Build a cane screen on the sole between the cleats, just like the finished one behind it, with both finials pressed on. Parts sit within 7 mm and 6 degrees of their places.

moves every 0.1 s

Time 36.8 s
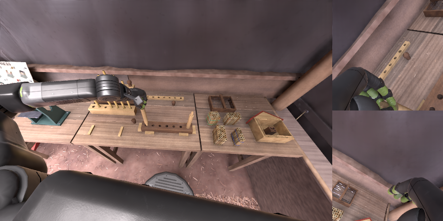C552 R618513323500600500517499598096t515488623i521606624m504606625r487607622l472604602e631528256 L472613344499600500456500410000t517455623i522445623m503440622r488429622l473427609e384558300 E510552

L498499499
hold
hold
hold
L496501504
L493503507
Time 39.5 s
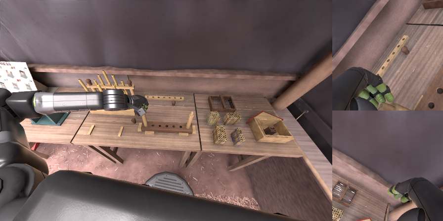C552 R618513323500600500517499598096t515488623i521606624m504606625r487607622l472604602e631528256 L471624345496600505456502410027t511473624i521434624m504429623r488429622l473427609e384563301 E510552

Li500492502m500497502
Li500494501
Lm500499501
hold
hold
L501491501t504509500i500497500m500498500r500494500l500494500
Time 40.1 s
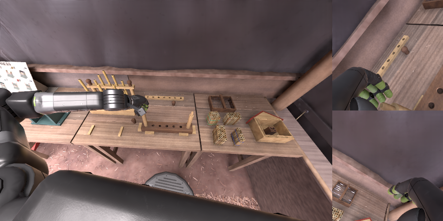C552 R618513323500600500517499598096t515488623i521606624m504606625r487607622l472604602e631528256 L471624345496600505456502410032t511473624i521427625m504426625r488429622l473427609e384563301 E510552

L502483502t504512500i500495500m500495500r500491500l500492500
L502474502
L501470501r500496500e499485501
L502473505500499500500t500502500
L504482511500498500500l500499500
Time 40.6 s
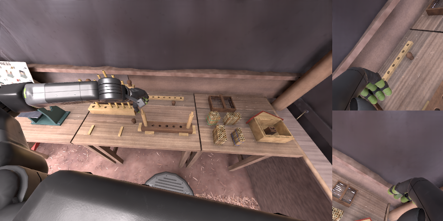C552 R618513323500600500517499598096t515488623i521606624m504606625r487607622l472604602e631528256 L472613346496600505456503410048t515485624i521422625m504421625r487421622l473419609e385558302 E510552

L509495523500497499500
L513505534500496499500
L516514543500494499500
L518519548501494499500
L520523548501494499500e533512526
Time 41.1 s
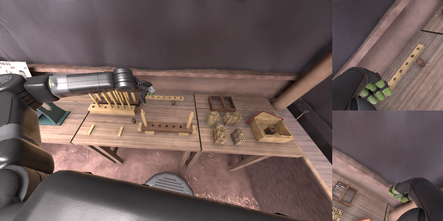C552 R618513323500600500517499598096t515488623i521606624m504606625r487607622l472604602e631528256 L479616363497600504463503407049t515485624i521422625m504421625r487421622l472419609e395560312 E510552

L521525547502494499500e535511525
L522525547502493499500e538511524
L522527547501493499500
L523528549501494498500
L523531549502494498500
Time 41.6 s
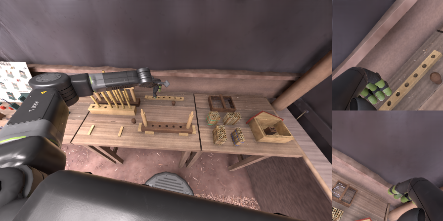C552 R618513322500600500517499598096t515488623i521606624m504606625r487607622l472604602e631528256 L490629388498600504473504404049t515485624i521422625m504421625r487421622l472419609e415567323 E510552

L522533548502494499500
L520534544502494499500
L516533539502495499500e553519507
L513532534502495499500e552516502
L507526523e541515500
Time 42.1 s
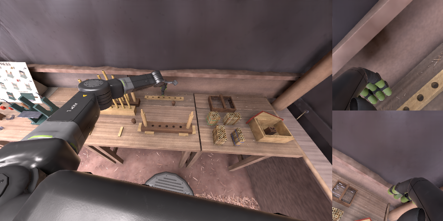C552 R618513322500600500517499598096t515488623i521606624m504606625r487607622l472604602e631528256 L500646409499600505483505402049t515485624i521422625m504421625r487421622l472419609e441577328 E510552

L503519513502498499500
L499510505
hold
hold
hold
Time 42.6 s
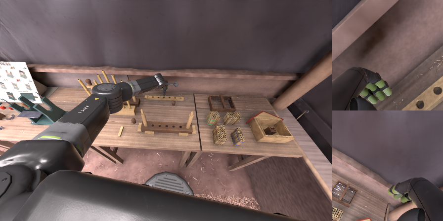C552 R617513322500600501517499598096t515488623i521606624m504606625r487607622l472604602e631528256 L501651413500600507484507401049t515485624i521422625m504421625r487421622l472419609e447580327 E510552

hold
L497505499500499500500
L495513500
L495522500500499500500
L496527500500499500500
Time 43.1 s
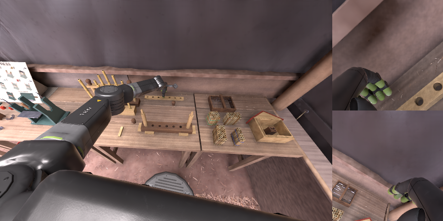C552 R618513322500600500517499598096t515488623i521606624m504606625r487607622l472604602e630528256 L499656414500600507485506401049t515485624i521422625m504421625r487421622l472419609e449583326 E510552

L497526499
L498519499
L498514498
L498511498
L499506498
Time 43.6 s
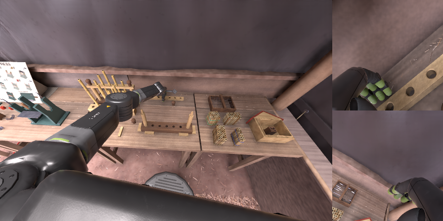C552 R618513322500600500517500598096t515488623i521606624m504606625r487607622l472604602e630528256 L499666413499600506486506401049t515485624i521422625m504421625r487421622l472419609e456589323 E510552

hold
hold
hold
Lt501495500i500505500m500505500r500505500l500505500
hold
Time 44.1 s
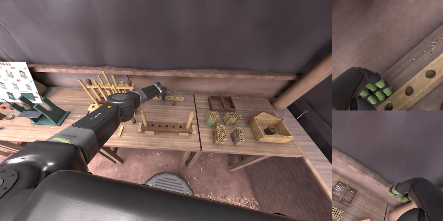C552 R618513322500600500517499598096t515488623i521606624m504606625r487607622l472604602e630528256 L499667413499600506486506401048t515485624i521422625m504422625r487421622l472419609e457589324 E510552

Lm500505500r500505500
Lt501495500i500504500m500505500r500505500l500505500
Li500504500m500505500r500505500l500505500
Lt500495500m500505500r500505500l500505500
Lt500495500i500504500m500505500r500505500l500505500
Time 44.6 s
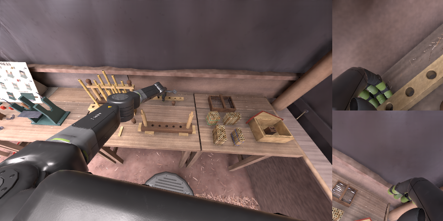C552 R618513323500600500517499598096t515488623i521606624m504606625r487607622l472604602e630528256 L499667413499600506486506401039t515484624i521429625m504430625r488429622l472427609e457589324 E510552

Lt500494500i500504500m500505500r500505500l500505500
Li500504500m500505500r500505500l500505500
Lt501493500i500504500m500505500r500505500l500505500
Lt501493500i500504500m500505500r500505500l500505500
Lt501493500i500504501m500505500r500505500l500505500
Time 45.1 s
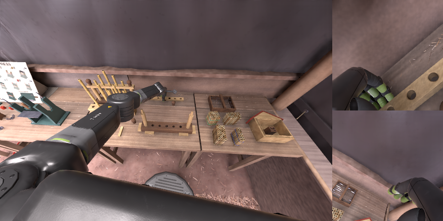C552 R618513323500600500517499598096t515488623i521606624m504606625r487607622l472604602e630528256 L499667413499600506486506401029t515480625i521435625m504437626r488437622l472435609e457589324 E510552

Lt500492500i500504501m500501500r500506500l500505500
Lt500497499i500505500r500506500l500506500
L498497500t501485497i500505498m501504498r500502499l500503500
L498489500t502474493i499510496m501507497r500504498
L499475498t503466489i499514494m501509496r501505498
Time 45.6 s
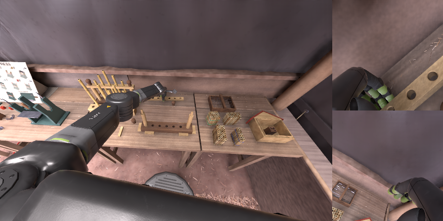C552 R617513323500600500517500598096t515488623i521606624m504606625r487607622l472604602e630528256 L499666413499600506486506401025t515478625i521437626m504439625r487441622l472442609e455588324 E510552

L500461491r501505498e463475510
L500455480i500516494m500510497l501501500
L499455469t501469490
L500459462t500469490i499517494
L501461458
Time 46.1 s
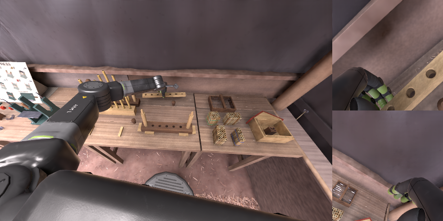C552 R618513322500600500517499598096t515488623i521606624m504606625r487607622l472604602e631528256 L499646403499600507486507401024t517477625i521437625m504439626r488441622l473442609e435577327 E510552

L503463455
L504465452e474483497
L503467450e478483497
L500466449e480482497
L499467448
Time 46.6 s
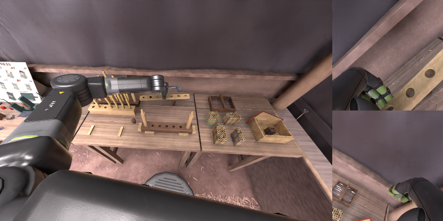C552 R618513322500600500517500598096t515488623i521606624m504606625r487607622l472604602e631528256 L501629380500600508486507401024t517477625i520437625m504439626r488442622l473443609e421569326 E510552

L501468447
L503470447t499469490m501509496
L503471448e496489500
L503475450499501501500e500487502
L503481453
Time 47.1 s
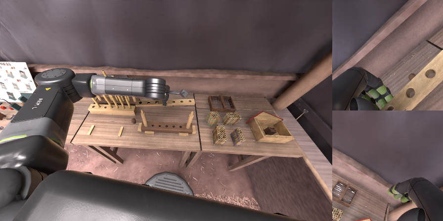C552 R618513322500600500517499598096t515488623i521606624m504606625r487607622l472604602e631528256 L502615354500600508486507401024t516477625i520437625m504439626r488441622l473443609e417563325 E510552

L503491462
L502500475t498469490r500504499
L501505487499500500500
hold
hold
